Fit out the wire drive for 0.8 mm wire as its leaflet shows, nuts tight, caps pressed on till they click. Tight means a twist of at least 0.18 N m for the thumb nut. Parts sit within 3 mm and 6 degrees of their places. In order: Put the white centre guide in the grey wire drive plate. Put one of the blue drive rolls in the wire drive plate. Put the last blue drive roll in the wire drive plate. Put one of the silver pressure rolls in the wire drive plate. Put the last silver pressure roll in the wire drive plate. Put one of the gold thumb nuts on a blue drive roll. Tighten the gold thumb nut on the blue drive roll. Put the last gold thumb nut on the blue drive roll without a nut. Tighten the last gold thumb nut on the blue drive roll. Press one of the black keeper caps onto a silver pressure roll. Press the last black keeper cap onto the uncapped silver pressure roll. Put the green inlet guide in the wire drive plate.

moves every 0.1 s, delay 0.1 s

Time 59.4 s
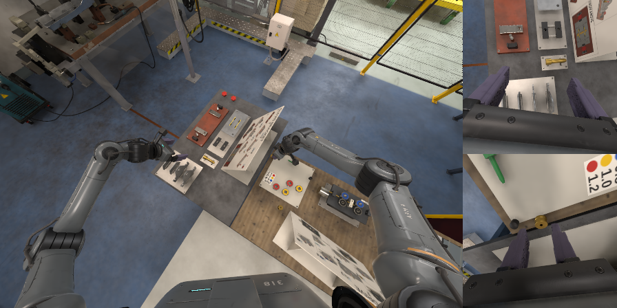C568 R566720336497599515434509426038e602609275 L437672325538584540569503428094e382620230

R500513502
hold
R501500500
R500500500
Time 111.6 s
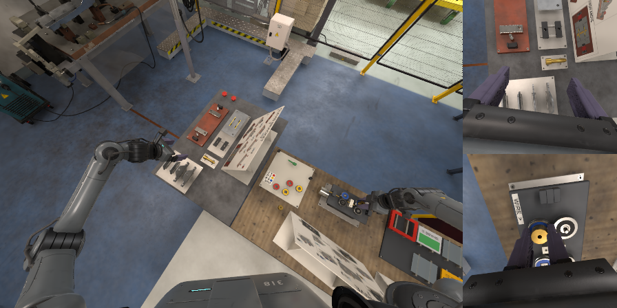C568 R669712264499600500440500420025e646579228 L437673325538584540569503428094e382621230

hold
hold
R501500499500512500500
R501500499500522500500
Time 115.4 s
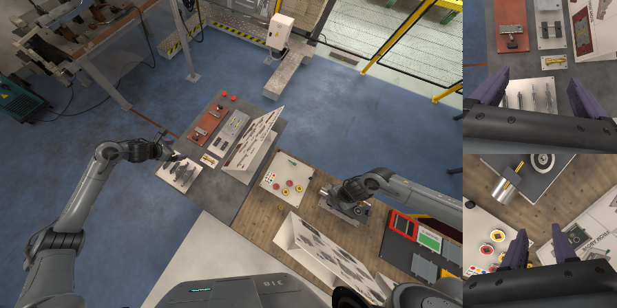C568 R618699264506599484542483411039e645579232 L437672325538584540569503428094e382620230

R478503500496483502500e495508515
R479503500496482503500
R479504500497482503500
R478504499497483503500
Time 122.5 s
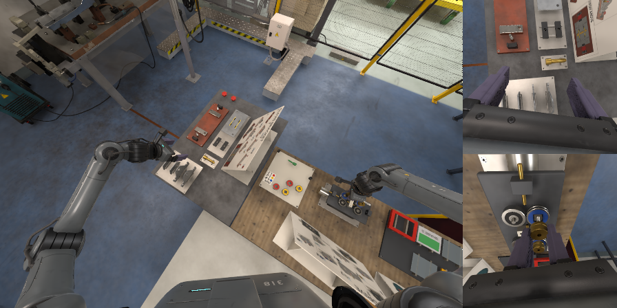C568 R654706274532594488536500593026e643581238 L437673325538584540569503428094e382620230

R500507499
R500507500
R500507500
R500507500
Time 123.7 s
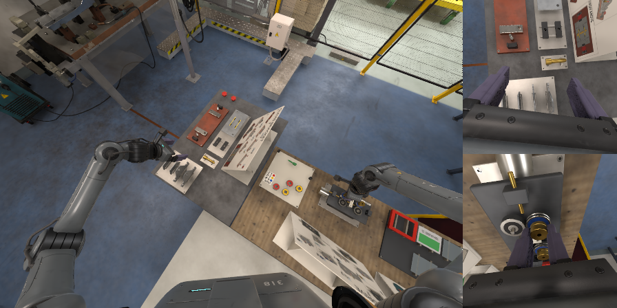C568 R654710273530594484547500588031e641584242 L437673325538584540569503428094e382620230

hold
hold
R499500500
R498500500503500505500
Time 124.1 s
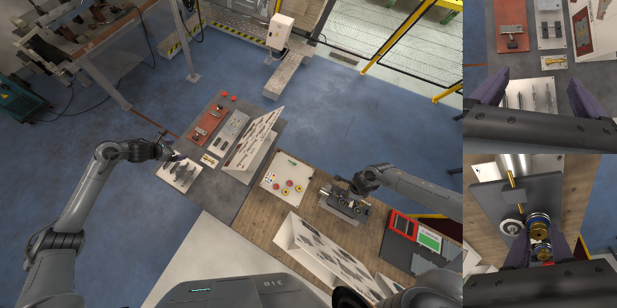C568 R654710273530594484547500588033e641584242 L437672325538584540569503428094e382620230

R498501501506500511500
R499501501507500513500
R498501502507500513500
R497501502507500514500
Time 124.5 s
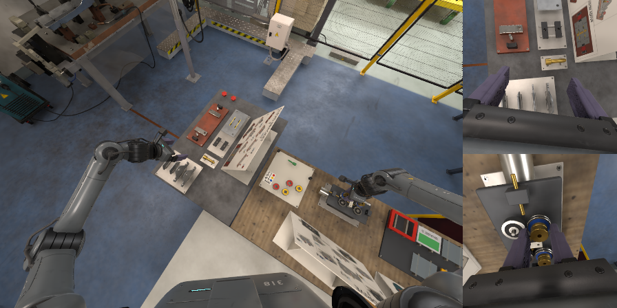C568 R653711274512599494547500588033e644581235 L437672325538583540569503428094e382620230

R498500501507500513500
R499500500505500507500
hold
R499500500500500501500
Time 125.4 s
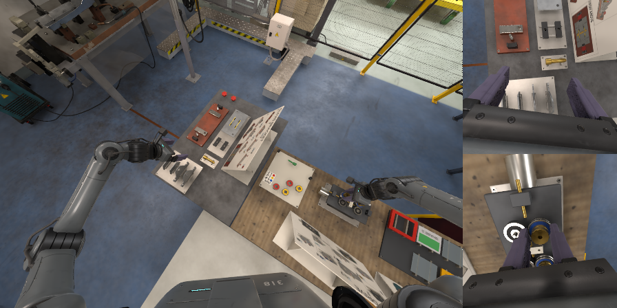C568 R653711274500600500547500588033e645579232 L437672325538584540569503428094e382620230

hold
R500500500500504500500
R500500500500522500500
R500500500500540500500
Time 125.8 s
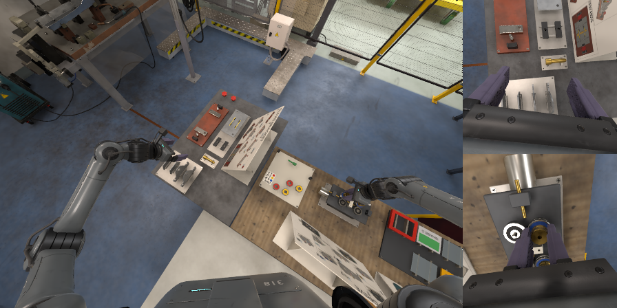C568 R653711274500600500554500584025e645579232 L437672325538584540569503428094e382620230

R500500500500548500500
R500500500500550500500
R500500500500551500500
R501500500500551500500
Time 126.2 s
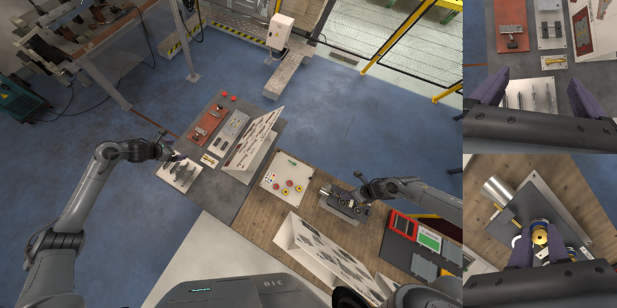C568 R653711274500600500597500526025e645579231 L437672325538584540569503428094e382620230

R501500500500550500500
R501500500500550500500
R501500500500550500500
R501500500500550500500
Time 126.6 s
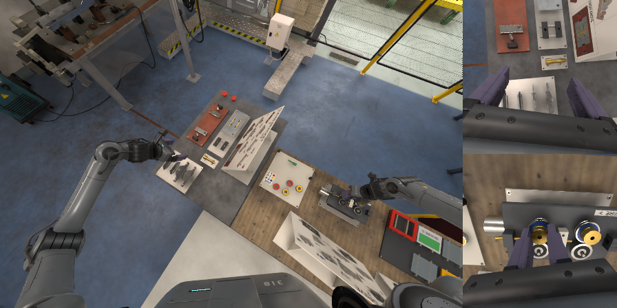C568 R652711274500600500587500451025e645580231 L437672325538584540569503428094e382620230

R501500500500551500500
R502500500500551500500
R502500500500550500500
R502500500500550500500
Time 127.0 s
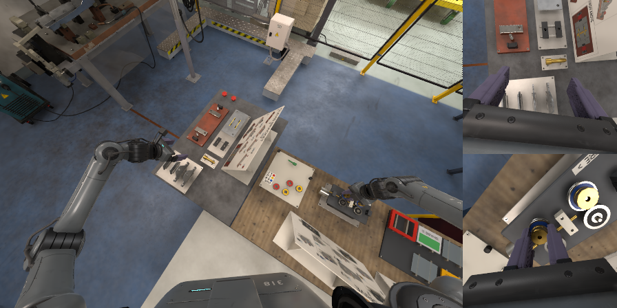C568 R652711274500600500527500404025e645580230 L437672325538584540569503428094e382620230

R502500500500550500500
R502500499500550500500e500499502
R502500499500550500500
R502500499500551500500
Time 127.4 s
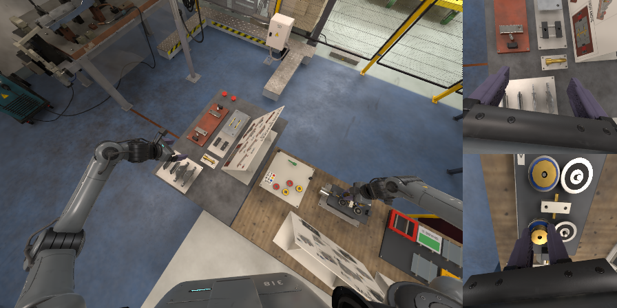C568 R652711274500600500453500412025e645580231 L437672325538584540569503428094e382620230

R502500499499551500500
R502500499499550500500
R501500499500550500500
R501500499500550500500
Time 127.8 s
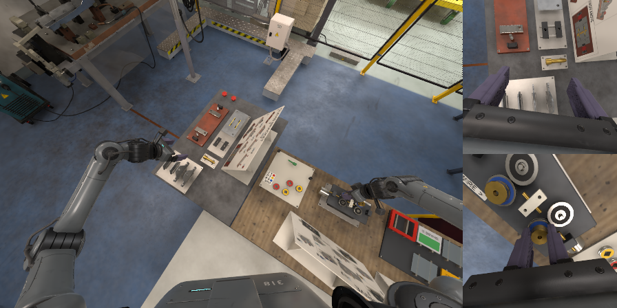C568 R652711274500600500404500471025e645581230 L437672325538584540569503428094e382620230

R501500499499550500500
R501500499500551500500
R501500499500551500500
R501500499500550500500
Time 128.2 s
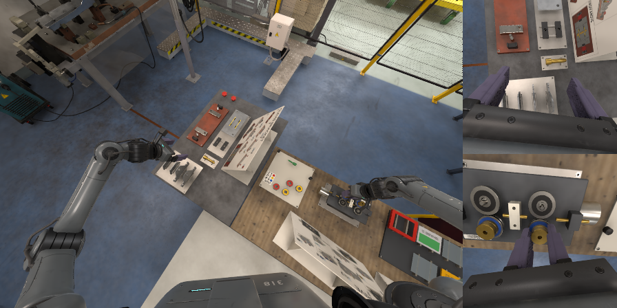C568 R653711274500600500412500547025e645581230 L437672325538584540569503428094e382620230

R500500499500550500500
R500500499500547500500
R500500499500529500500
hold
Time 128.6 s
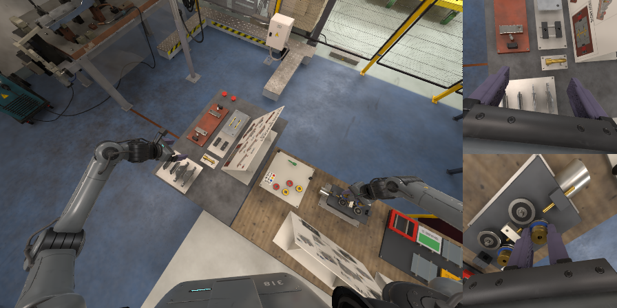C568 R653711274500600500463500593025e645582229 L437672325538584540569503428094e382620230

hold
hold
R500500499500500500514
R500500499500500500508
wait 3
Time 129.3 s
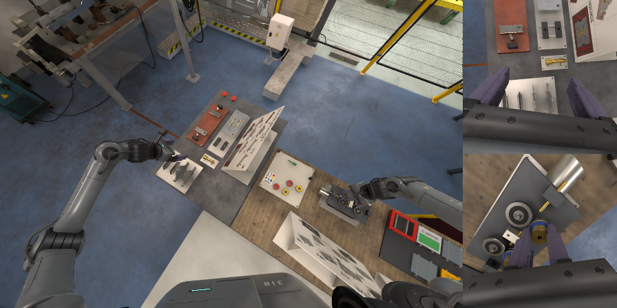C568 R653711274500600500467500594026e645582229 L437672325538584540569503428094e382620230

hold
R500500501500488500500
R500500501500466500500
R500500500500451500500e500497504
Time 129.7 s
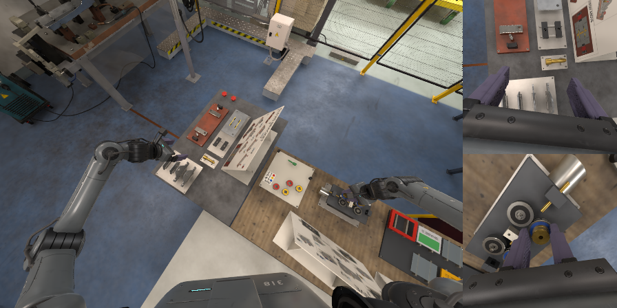C568 R653711274500600500453500588033e645582229 L437672325538584540569503428094e382620230

R500500500500447500500
R500499501500447500500
R500500499500447500500
R500500500500447500500
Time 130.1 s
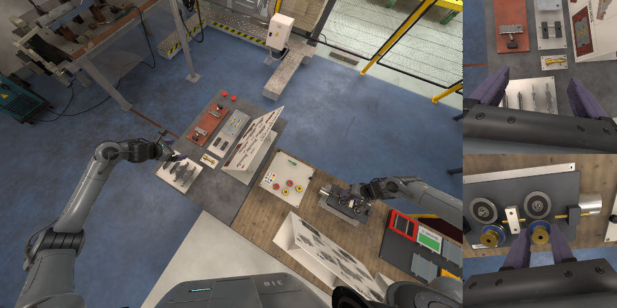C568 R653711274500600500403500526033e645581230 L437672325538584540569503428094e382620230

R500500500499447500500
R500500500500447500500
R500500501500447500500
R500500500500447500500
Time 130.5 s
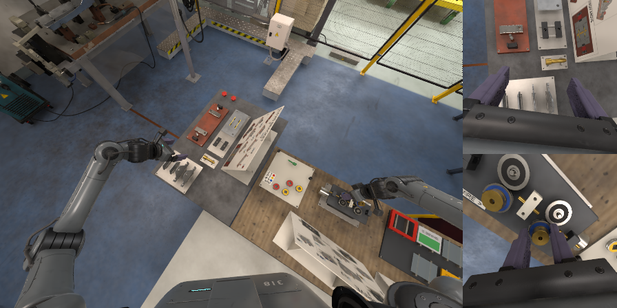C568 R653711274500600500415500447033e645581230 L437672325538584540569503428094e382620230

R499500501500447500500
R500500500500447500500
R500500500500447500500
R500500500500447500500
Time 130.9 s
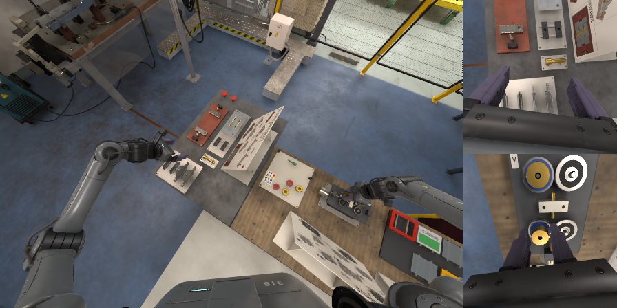C568 R653711274500600500481500402033e645581231 L437672325538584540569503428094e382620230

R500500500500447500500
R500500500500446500500
R500500500500446500500
R500500500500447500500e500498502
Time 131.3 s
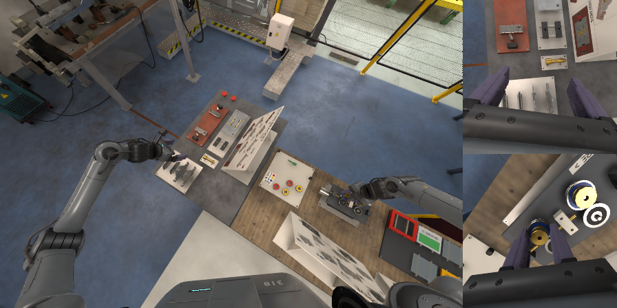C568 R653711274500600500559500420033e645580231 L437672325538584540569503428094e382620230

R500500500500447500500
R500500500500447500500
R501500499500447500500
R500500500500447500500
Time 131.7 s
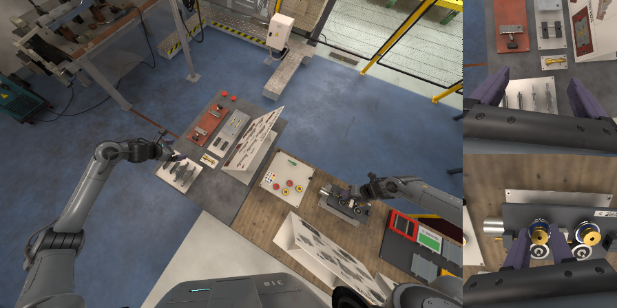C568 R653711274500600500598500478033e645580231 L437672325538584540569503428094e382620230

R500500500500447500500
R500500500500447500500
R500500500500447500500e500498504
R500500500500447500500
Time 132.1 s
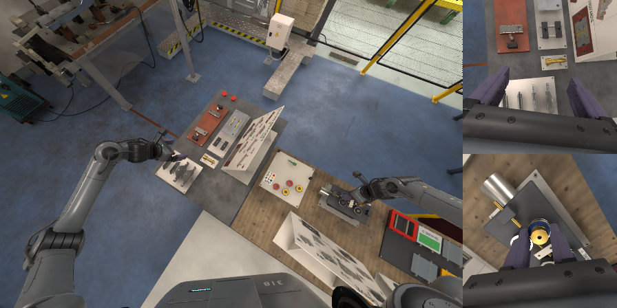C568 R653711274500600500576500565033e645579232 L437672325538584540569503428094e382620230

R500500501500447501500
R500500499499459500500
R500500500500481500500
hold
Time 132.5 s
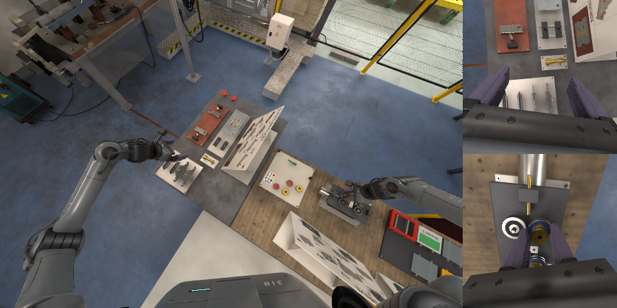C568 R653711274500600500519500598033e645579232 L437672325538584540569503428094e381620230

hold
R500500500500500500466
hold
hold
hold
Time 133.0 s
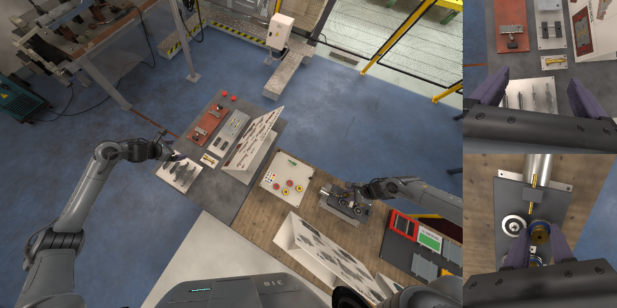C568 R653711274500600500517500598033e645579232 L437672325538584540569503428094e381620230

hold
hold
hold
hold
R500500500500513500500
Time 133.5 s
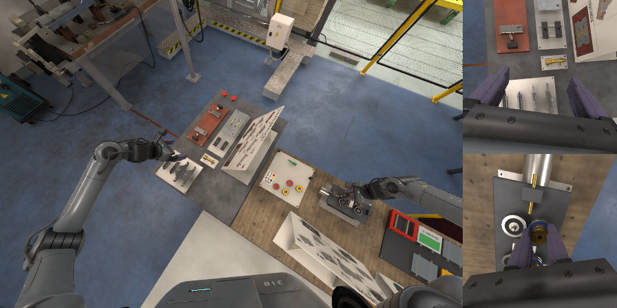C568 R653711274500600500518500598025e645579232 L437672325538584540569503428094e381620230

R500500500500535500500
R500500500500548500500
R500500500500552500500
R500500500500553500500
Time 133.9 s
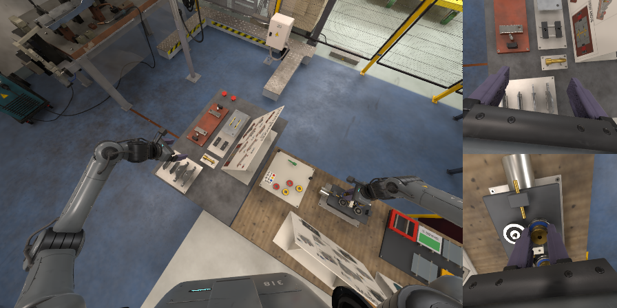C568 R653711274500600500567500575025e645579232 L437672325538584540569503428094e381620230

R500500500500553500500
R500500501500553500500
R501500501500554500500
R501500501500554500500
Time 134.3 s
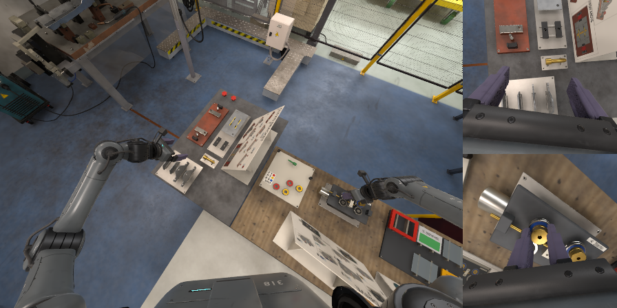C568 R652711274500600500600500502025e645580231 L437672325538584540569503428094e382620230

R501500501500553500500
R501500501500553500500
R501500501500553500500
R502500500500553500500e500500502
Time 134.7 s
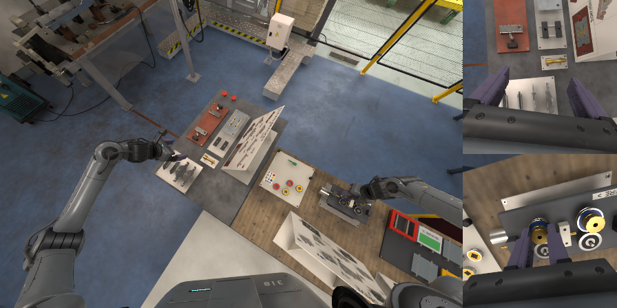C568 R652711274500600500576500435025e645580231 L437672325538584540569503428094e382620230

R502500500500553500500
R502500500500553499500
R502500500500553499500
R502500500500554500500
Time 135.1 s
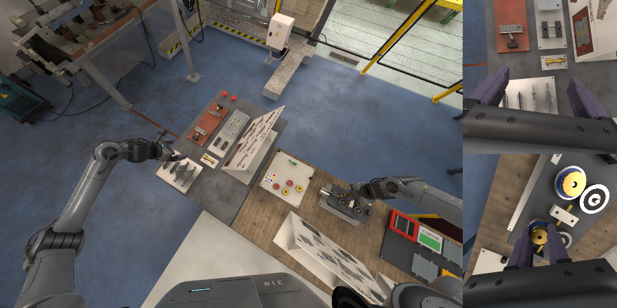C568 R652711274500600500494500400025e645580231 L437672325538584540569503428094e382620230

R502500499500554500500
R502500499500553500500
R502500499499553500500
R502500499499553500500
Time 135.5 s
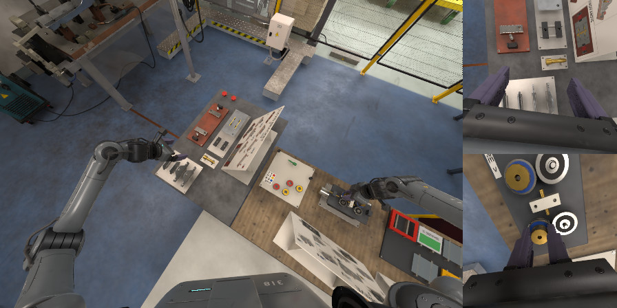C568 R652711274500600500423500436025e645581230 L437672325538584540569503428094e382620230

R502500498500553500500
R501500498500553500500
R501500498499553500500
R501500498499553500500
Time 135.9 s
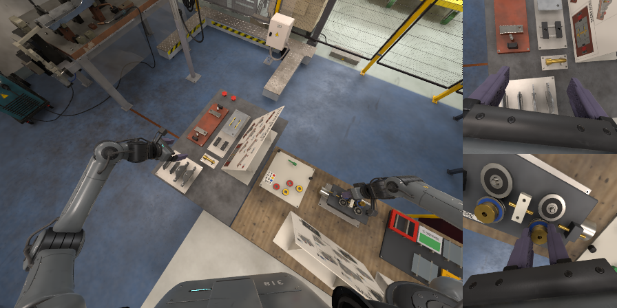C568 R653711274500600500401500513025e645581230 L437672325538584540569503428094e382620230

R501500498500554500500e500498501
R500500498500554500500
R500500499500553500500
R500500499500540500500
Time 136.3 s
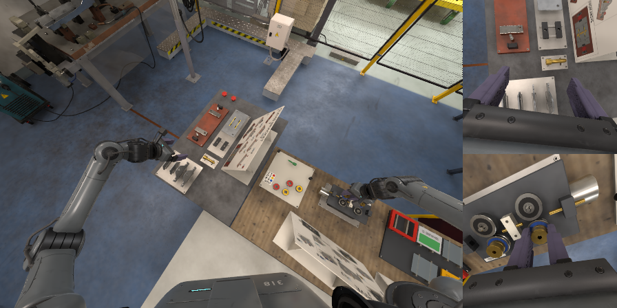C568 R653711274500600500442500582025e645581230 L437672325538583540569503428094e382620230

R500500499500519500500
hold
hold
R500500499500500500515
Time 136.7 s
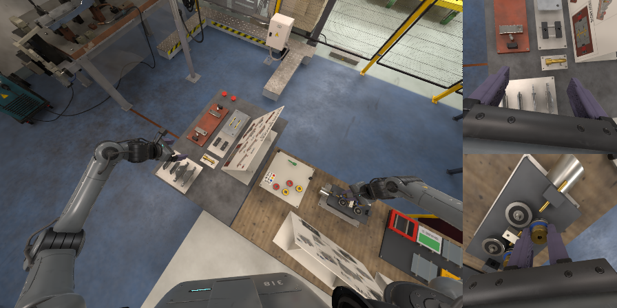C568 R653711274500600500467500594025e645581230 L437672325538584540569503428094e382620230

R500500499500500500508
hold
hold
hold
hold
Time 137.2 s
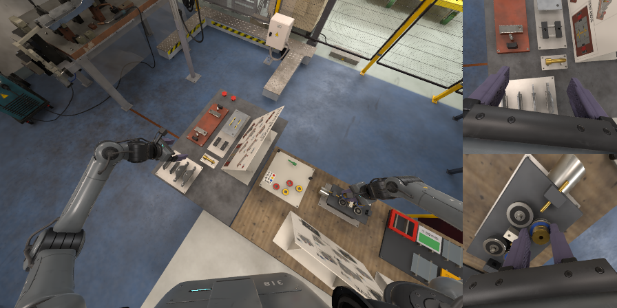C568 R653711274500600500466500594033e645581230 L437672325538584540569503428094e382620230

R500500501500496500500
R500500500500477500500
R500500500500457501500
R500499500500449500500
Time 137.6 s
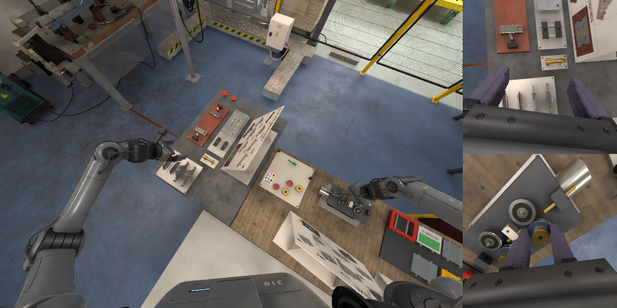C568 R653711274500600500444500583033e645581230 L437672325538584540569503428094e382620230

R499500501500447500500
R499500500500447500500
R500500500500447500500
R501500500500447500500
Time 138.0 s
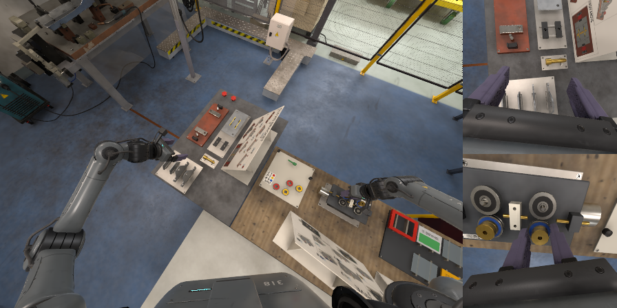C568 R653711274500600500400500506033e645581230 L437672325538584540569503428094e382620230

R500500500500447500500
R500500500500446500500
R500500500500446500500
R500500500500447500500e500498504
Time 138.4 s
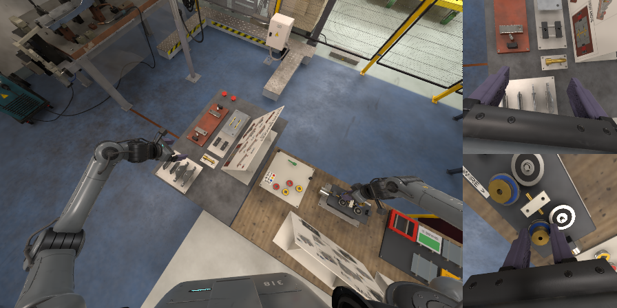C568 R653711274500600500428500431033e645581230 L437672325538584540569503428094e382620230

R500500500500447500500
R500499501500447500500
R500500499500447499500
R500501500500447500500
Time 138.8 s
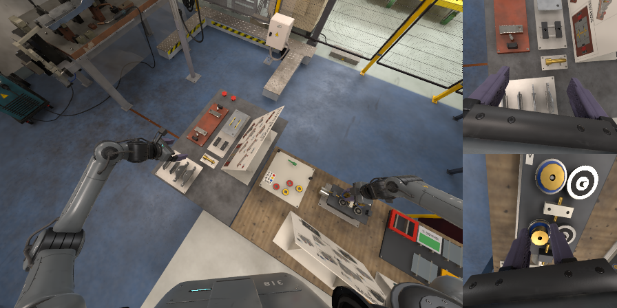C568 R653711274500600500502500400033e645580231 L437672325538584540569503428094e382620230

R500500500500447500500
R500500500500447500500
R501500500500447500500
R500500500500447500500
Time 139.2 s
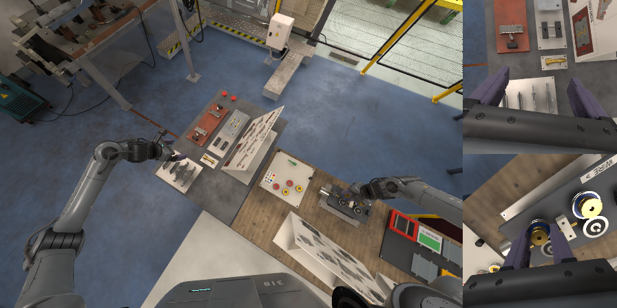C568 R653711274500600500574500433033e645580231 L437672325538584540569503428094e382620230

R500500500500447500500
R500500500500447500500
R500500500500447500500
R500500500500447500500e500498502
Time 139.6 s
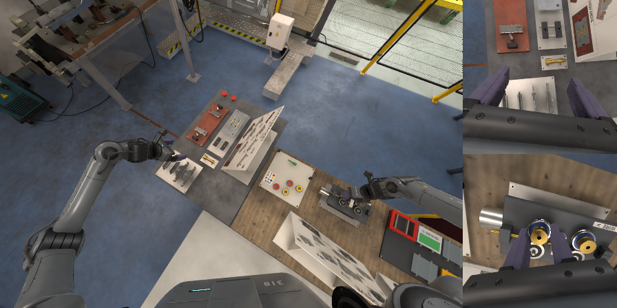C568 R653711274500600500600500509033e645580231 L437672325538584540569503428094e381620230

R500500500500447500500
R500500501500447500500
R500500499500447500500
R500500500500447501500
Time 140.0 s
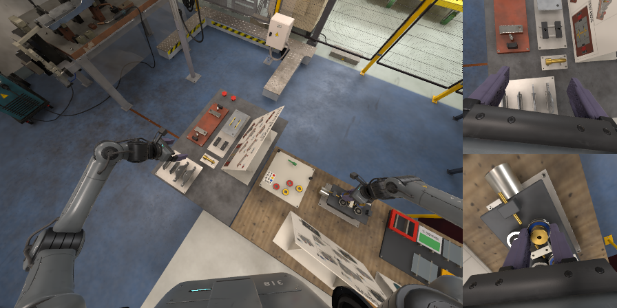C568 R653711274500600500561500579033e645579232 L437672325538584540569503428094e381620230

R500500500500450500500
R500500500500469500500
hold
hold
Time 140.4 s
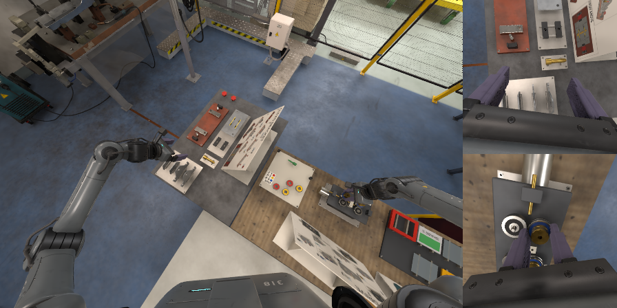C568 R653711274500600500518500598033e645579232 L437672325538584540569503428094e381620230

R500500500500500500466
hold
hold
hold
hold
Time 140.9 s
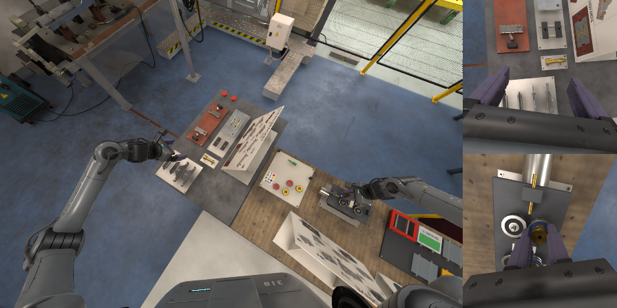C568 R653711274500600500518500598026e645579232 L437672325538584540569503428094e381620230

hold
R500500500500504500500
R500500500500523500500
R500500500500543500500
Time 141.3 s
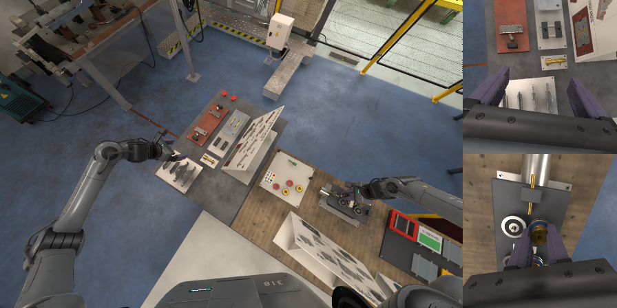C568 R653711274500600500533500594025e645579232 L437672325538584540569503428094e381620230

R500500500500551500500e500500502
R500500500500553500500
R500500500500553500500
R500500500500553500500
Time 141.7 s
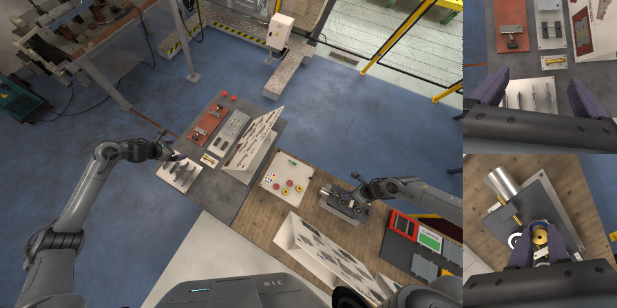C568 R653711274500600500591500542025e645579232 L437672325538584540569503428094e381620230

R500500501500554500500
R501500501500554500500
R501500501500553500500
R501500501500553500500
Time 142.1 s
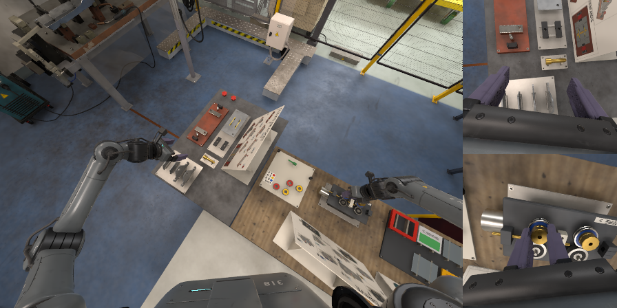C568 R652711274500600500592500462025e645580231 L437672325538584540569503428094e382620230

R501500501500553500500
R502500501500553500500
R502500500500553500500
R502500500500553500500
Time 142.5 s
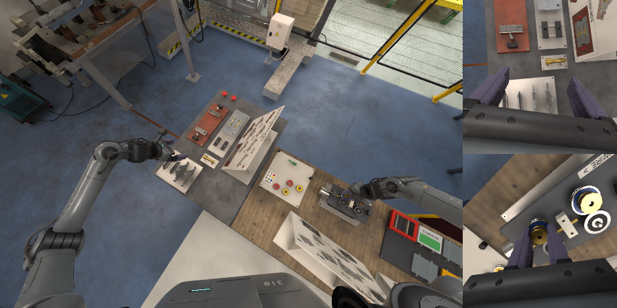C568 R652711274500600500535500406025e645580231 L437672325538584540569503428094e382620230

R502500500500554500500
R502500500500554499500e499498502
R502500499500553499500
R502500499500553500500
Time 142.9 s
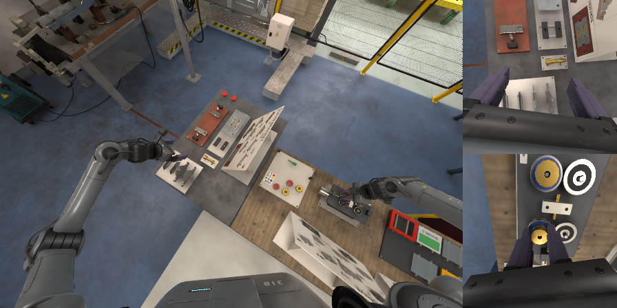C568 R652712274500600500455500411025e645581231 L437672325538583540569503428094e382620230

R502500499500553500500
R502500499499554500500
R502500498499554500500
R501500498500553500500
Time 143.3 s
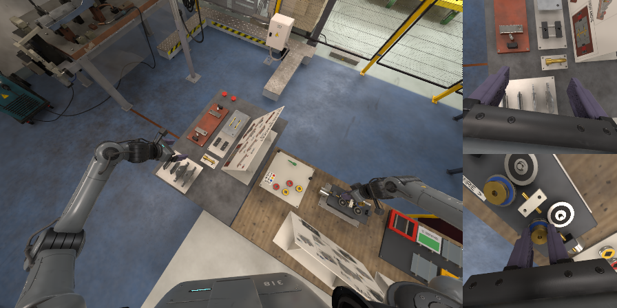C568 R652712274500600500404500473025e645582231 L437673325538584540569503428094e382621230

R501500498500553500500
R501500498499553500500
R501500498499553500500
R500500498500553500500
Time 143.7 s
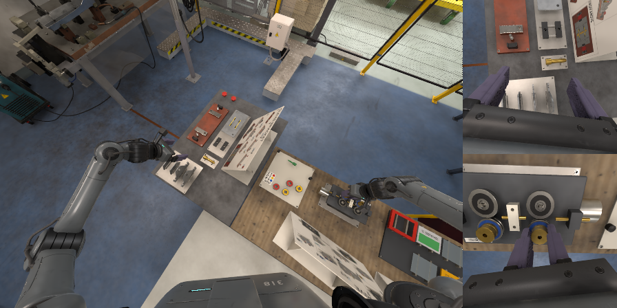C568 R653712274500600500414500552025e645582230 L437673325538584540569503428094e382621230

R500500498500553500500
R500500499500550500500
R500500499500531500500
hold
